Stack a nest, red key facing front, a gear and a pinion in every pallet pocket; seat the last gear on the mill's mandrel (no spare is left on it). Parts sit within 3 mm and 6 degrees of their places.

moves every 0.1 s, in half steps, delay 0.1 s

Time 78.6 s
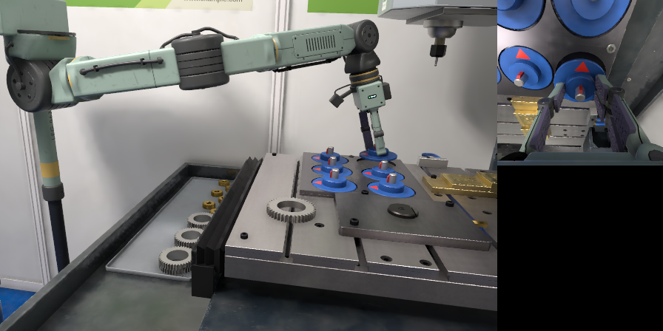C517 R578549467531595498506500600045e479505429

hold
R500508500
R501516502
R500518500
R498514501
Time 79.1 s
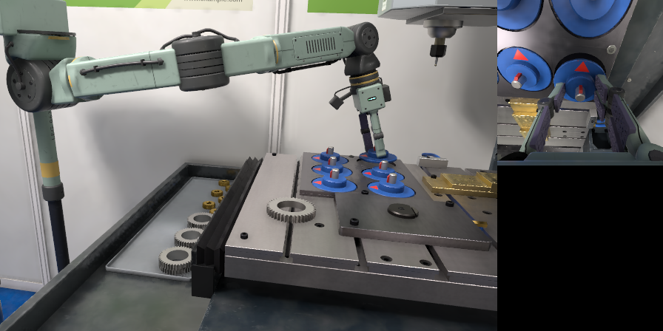C517 R578551467531595498506500600045e479506429

R496510500
R494508500
R496506501501500504500
R500506500501500508500
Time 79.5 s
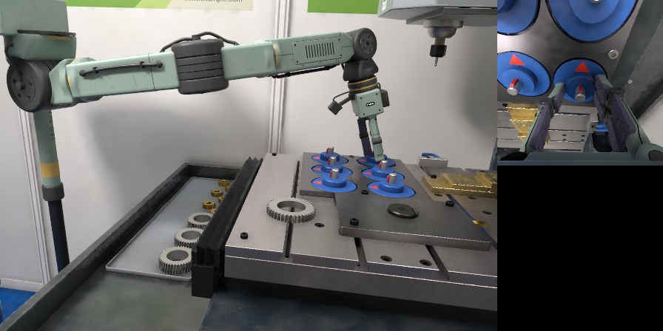C517 R578553467531595498507500600045e479507427

R503506501500500511500
R503506501499500509500
hold
hold
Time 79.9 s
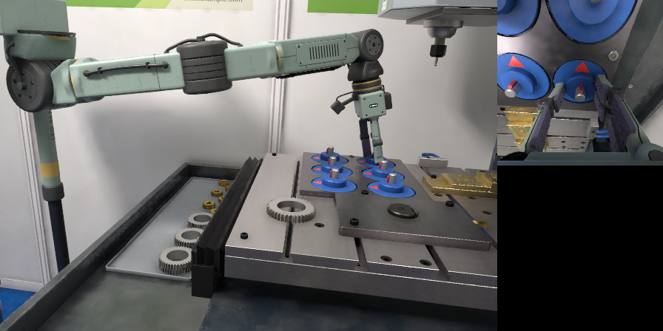C517 R578554467524597499507500600045e481507433

hold
R500502500500500500514
hold
hold
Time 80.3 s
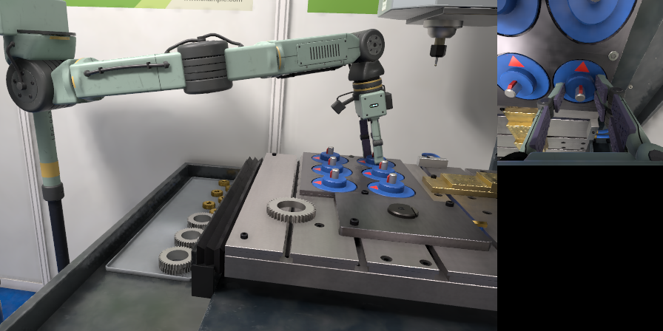C517 R578555467524597499506500600050e481507433

hold
hold
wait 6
R501500497
hold
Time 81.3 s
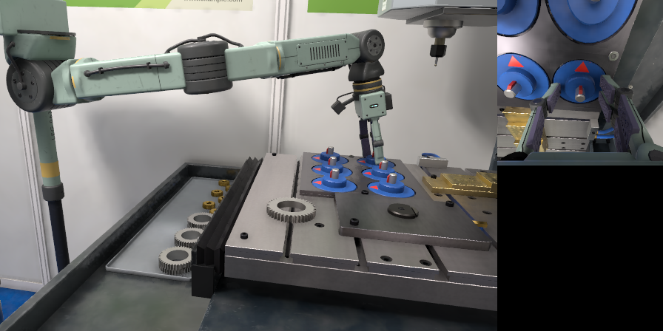C517 R578555467524597499506500600059e481507433

R500502500
hold
R500496500
R496478500
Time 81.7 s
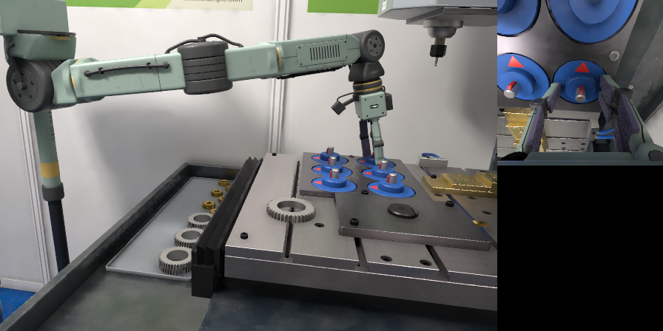C517 R578555467524597499507500600059e481507433

R487460501
R452460499503504501500
R417474496505510502530
R396490493508516505500
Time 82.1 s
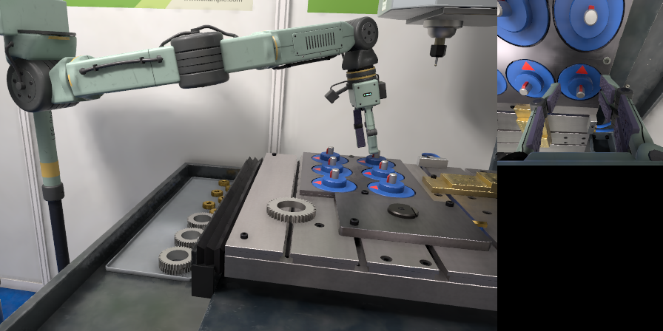C517 R572548467524597499509499600060e479504429

R386498495512522508500
R385502497513526510500e456508419
R387502497513526512500
R389502496511526513500
